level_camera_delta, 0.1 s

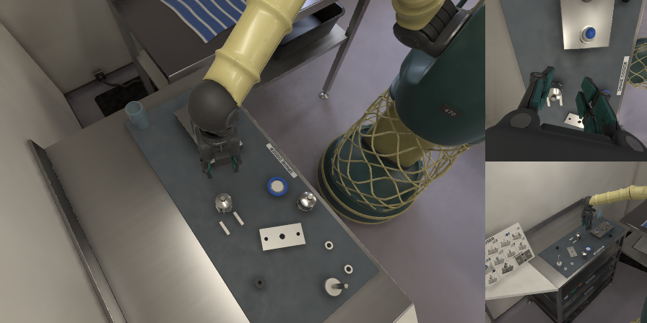R -42 618 286, 0 100 1, 97 0 26, 50. Camera 755, 1 90 43, 100 -2 0

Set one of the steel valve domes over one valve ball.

R502501477499482500503
